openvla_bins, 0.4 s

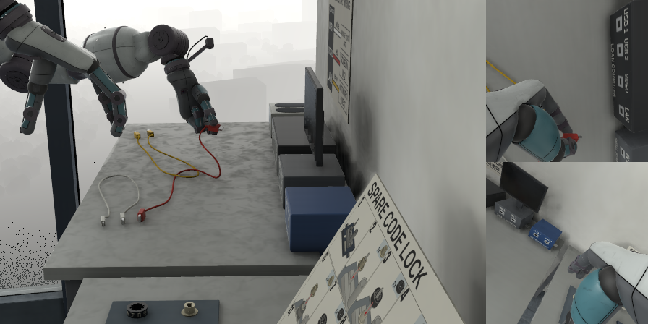R -273 -62 1130, 1 95 31, 100 -2 2, 119, tips 21 -14 152, 30 130 154, 6 130 155. L -77 -90 1718, 45 58 -68, 6 -78 -62, 0, tips 23 -45 153, 24 -71 155, 9 -56 78. Base. Camera 556, -1 -95 -31

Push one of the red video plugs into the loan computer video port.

128 128 128 128 128 128 255 128 128 128 128 128 128 128 128 128 145 134 164 91 85 124 0 128 127 127 128 129 127 128 128 128 128 128 128
